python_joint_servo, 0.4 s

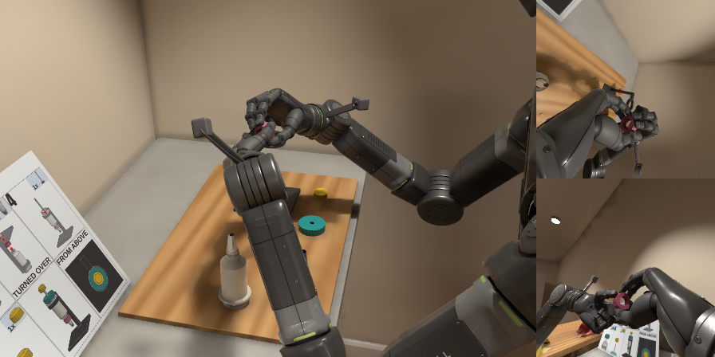R joints 38 12 -16 102 103 -42 -19, 510 12 294, 1 99 -17, 56 13 82, 26, tips 15 26 124, 24 67 126, 6 66 125, -10 40 61, -21 40 56. L joints 47 22 -17 112 74 -71 116, 509 26 294, -1 -98 17, -69 13 71, 25, tips 15 -26 124, 24 -65 126, 6 -67 125, -10 -43 56, -22 -42 51. Torso joints 226. Base. Camera 154 815 700, 35 -80 -49, -92 -40 -1
right.servo_j([0.669, 0.208, -0.280, 1.776, 1.791, -0.740, -0.331])
right.gripper.move(0.026)
right.move_thumb(0.015, 0.026, 0.124)
right.move_index(0.024, 0.067, 0.126)
right.move_middle(0.006, 0.066, 0.125)
right.move_ring(-0.010, 0.040, 0.061)
right.move_little(-0.021, 0.040, 0.056)
left.servo_j([0.817, 0.392, -0.294, 1.958, 1.289, -1.237, 2.030])
left.gripper.move(0.025)
left.move_thumb(0.015, -0.026, 0.124)
left.move_index(0.024, -0.065, 0.126)
left.move_middle(0.006, -0.067, 0.125)
left.move_ring(-0.010, -0.043, 0.056)
left.move_little(-0.022, -0.042, 0.051)
torso.move(0.226)
base.move(0.000, 0.000, 0.000)

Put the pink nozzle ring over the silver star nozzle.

right.gripper.move(0.011)
right.move_thumb(0.016, 0.037, 0.122)
right.move_index(0.023, 0.060, 0.124)
right.move_middle(0.006, 0.061, 0.124)
right.move_ring(-0.010, 0.041, 0.058)
right.move_little(-0.021, 0.041, 0.052)
left.gripper.move(0.026)
left.move_thumb(0.015, -0.025, 0.124)
left.move_index(0.024, -0.066, 0.126)
left.move_middle(0.006, -0.068, 0.125)
left.move_ring(-0.010, -0.043, 0.055)
left.move_little(-0.021, -0.041, 0.051)
